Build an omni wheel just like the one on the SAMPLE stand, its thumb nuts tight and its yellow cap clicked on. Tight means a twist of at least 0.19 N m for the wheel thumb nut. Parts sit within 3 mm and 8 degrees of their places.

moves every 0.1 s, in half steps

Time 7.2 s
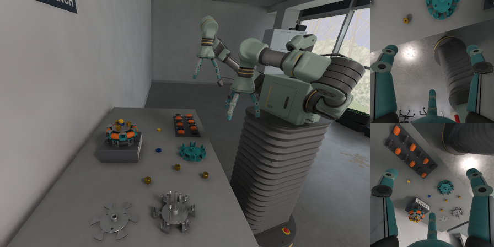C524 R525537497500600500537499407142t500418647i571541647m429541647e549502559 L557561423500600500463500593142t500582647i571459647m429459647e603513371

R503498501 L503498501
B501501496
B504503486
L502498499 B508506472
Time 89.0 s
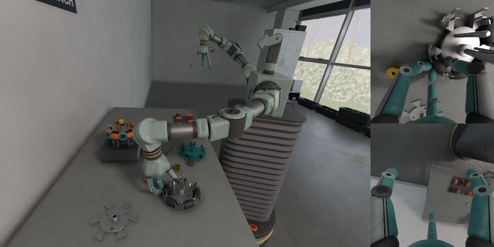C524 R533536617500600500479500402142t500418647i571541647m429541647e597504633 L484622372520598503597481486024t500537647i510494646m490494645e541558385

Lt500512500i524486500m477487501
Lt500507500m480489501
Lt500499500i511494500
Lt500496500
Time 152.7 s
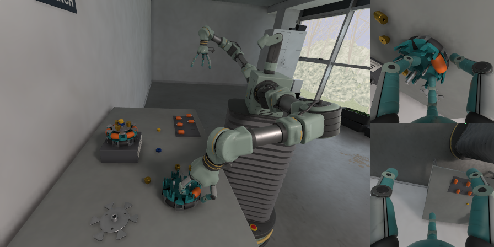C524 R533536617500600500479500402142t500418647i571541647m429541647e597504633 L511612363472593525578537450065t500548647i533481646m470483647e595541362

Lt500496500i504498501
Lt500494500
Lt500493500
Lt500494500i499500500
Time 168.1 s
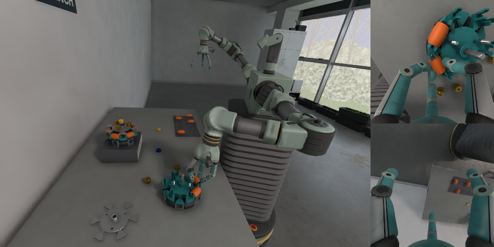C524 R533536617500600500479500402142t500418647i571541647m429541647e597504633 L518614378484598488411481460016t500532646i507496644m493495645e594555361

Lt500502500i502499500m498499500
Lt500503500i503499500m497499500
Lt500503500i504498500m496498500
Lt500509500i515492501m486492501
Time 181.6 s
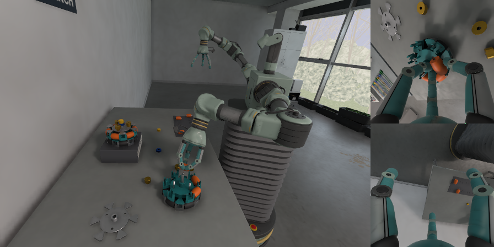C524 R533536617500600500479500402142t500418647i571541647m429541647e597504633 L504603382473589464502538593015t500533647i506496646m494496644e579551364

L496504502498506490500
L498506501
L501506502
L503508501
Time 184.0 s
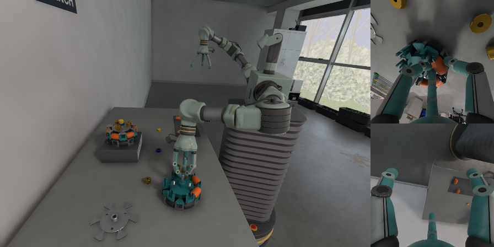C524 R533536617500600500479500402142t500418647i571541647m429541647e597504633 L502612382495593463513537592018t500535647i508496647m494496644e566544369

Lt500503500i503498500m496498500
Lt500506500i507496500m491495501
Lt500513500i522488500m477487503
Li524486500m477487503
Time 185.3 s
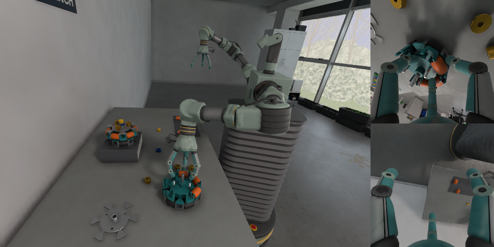C524 R533536617500600500479500402142t500418647i571541647m429541647e597504633 L502612382495593463513537592062t500539646i534480647m467481647e566544369

L502464510
L498456538502498499500
L499464573504498500500
L495476611507496501500
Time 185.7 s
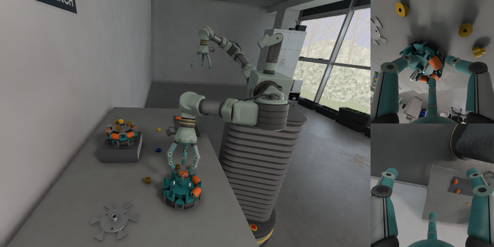C524 R533536617500600500479500402142t500418647i571541647m429541647e597504633 L502606389495593465512536593062t500539646i534480647m467481647e563542370

L496486637509494500500
L494492651511494499500
L494494656511494499500
L494498656512494501500
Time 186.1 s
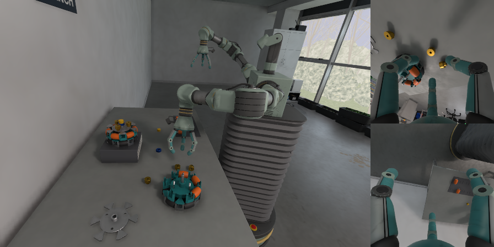C524 R533536617500600500479500402142t500418647i571541647m429541647e597504633 L500605415496595469509531595062t500539646i534480647m467481647e550537379

L494500656513492500500
L496502655513492500500
L494502656513492500500
L496504655512494501500
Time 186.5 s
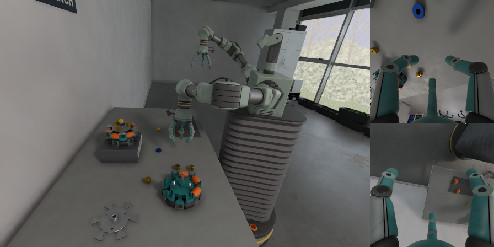C524 R533536617500600500479500402142t500418647i571541647m429541647e597504633 L499605439497597475505525597062t500539646i534480647m467481647e535536393

L493506654512494501500
L493506654512494501500
L493506654513494498500
L495508653513494498500
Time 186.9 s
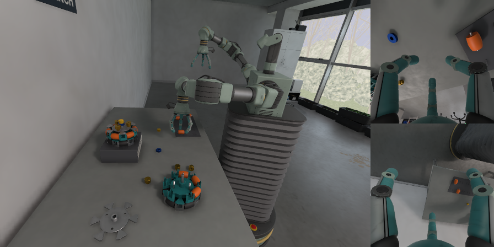C524 R533536618500600500479500402142t500418647i571541647m429541647e597504633 L498607469498598482501518598062t500539646i534480647m467481647e522538411

L495508653513494498500
L495510653512494501500
L493508654512494501500
L494510651512492501500
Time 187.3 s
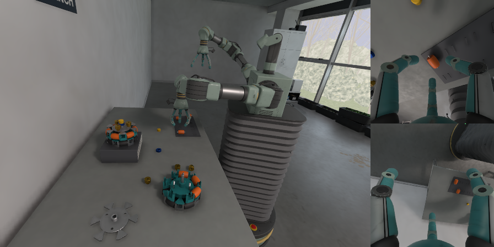C524 R533536618500600500479500402142t500418647i571541647m429541647e597504633 L496609496499599488497512599062t500539646i534480647m467481647e514542432

L494510651513492500500
L494512651513494500500
L494512651513494498500
L494512642511494499500
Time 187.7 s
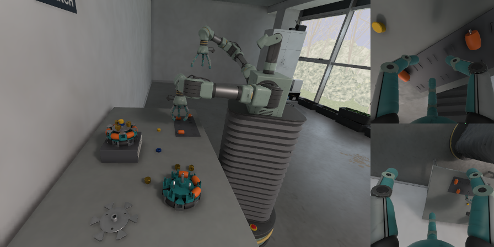C524 R533536618500600500479500402142t500418647i571541647m429541647e597504633 L495611523501600495493505600062t500539646i534480647m467481647e511546455

L495510631511494499500
L497510601
L498506572507496501500
L499502536
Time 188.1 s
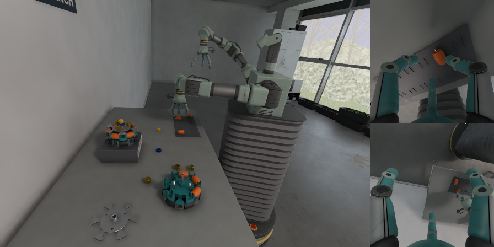C524 R533537618500600500479500402142t500418647i571541647m429541647e597504633 L494613541501600499490501599062t500539646i534480647m467481647e513548472

L502498513
hold
hold
hold
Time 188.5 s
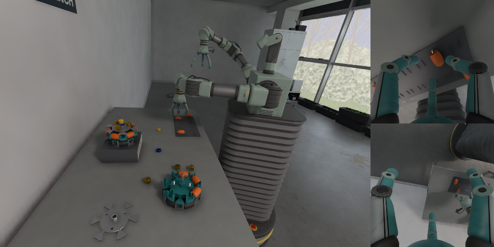C524 R533536618500600500479500402142t500418647i571541647m429541647e597504633 L494613542501600500489500599062t500539646i534480647m467481647e514549474

hold
hold
L502498495
hold
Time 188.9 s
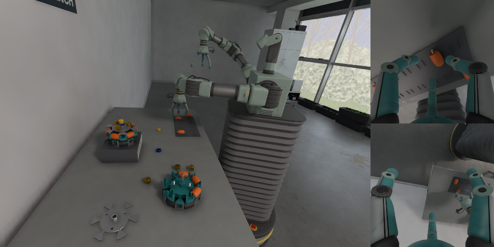C524 R533536618500600500479500402142t500418647i571541647m429541647e597504633 L494613541501600500490500599062t500539646i534480647m467481647e514549474

hold
hold
L503498496
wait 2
L503512496
L503528496501502502500
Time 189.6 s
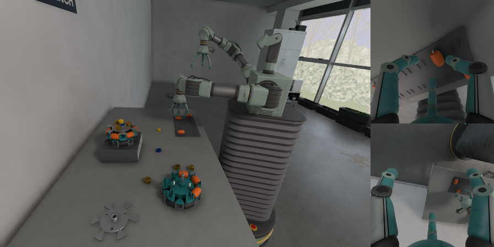C524 R533536618500600500479500402142t500418647i571541647m429541647e597504633 L494614541501600500490500599062t500539646i534480647m467481647e514549473

L503540496
L501538497
L501524497
hold
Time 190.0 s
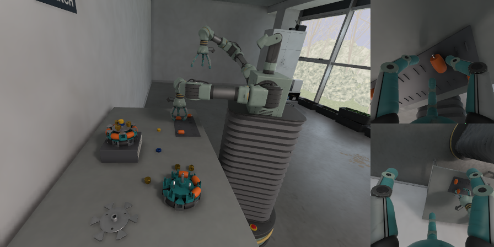C524 R533536618500600500479500402142t500418647i571541647m429541647e597504633 L494621541500600500490500600062t500539646i534480647m467481647e514554473

hold
hold
Lt500496500i496502500m504502500
Li495503500
Lt500495500m505502500
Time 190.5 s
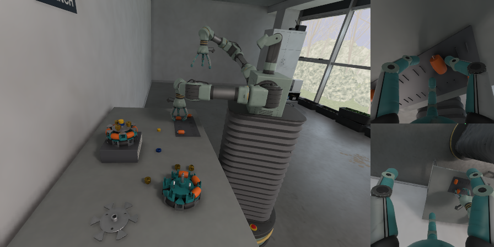C524 R533536618500600500479500402142t500418647i571541647m429541647e597504633 L494621541500600500490500600057t500537646i532482647m469482647e514554473

Lt500495500i495503500m505503500
Lt500501500i495503500m504503500
Li495503500m504503500
Lt500502500i495503500m504503500
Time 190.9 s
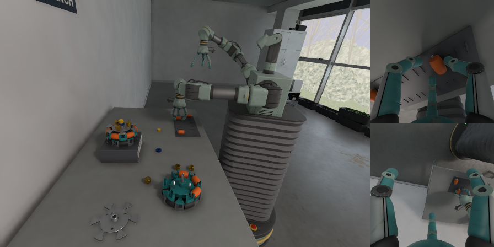C524 R533536618500600500479500402142t500418647i571541647m429541647e597504633 L494621541500600500490500600048t500536647i526485647m474485647e514554473

Li495503500m505502500
Li495503500m505502500
Li495503500m505502500
Li495503500m504503500
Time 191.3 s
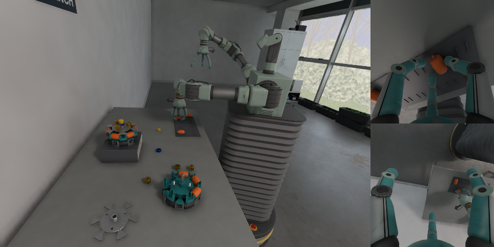C524 R533536618500600500479500402142t500418647i571541647m429541647e597504633 L494621541500600500490500600040t500537647i520488647m479488647e514554473

Li495503500m504503500
Li495503500m504503500
Li495503500m505503500
Li495503500m505503500
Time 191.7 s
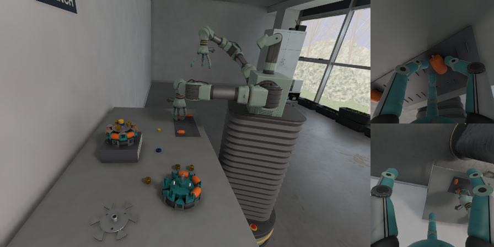C524 R533536618500600500479500402142t500418647i571541647m429541647e597504633 L494621541500600500490500600032t500537647i515491647m484491647e514554473

Li494503500m505503500
Li495503499m505503500
Lm505503500
Lt500496499i496503497m504502497
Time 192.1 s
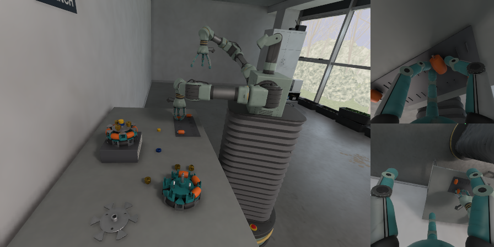C524 R533536618500600500479500402142t500418647i571541647m429541647e597504633 L494621541500600500490500600023t500537647i509495647m489494647e514554473

Lt500497500i499501500m502501500
Lt500498500
Lt500497499i496502498m504502498
Lt500492498i491505494m510506494
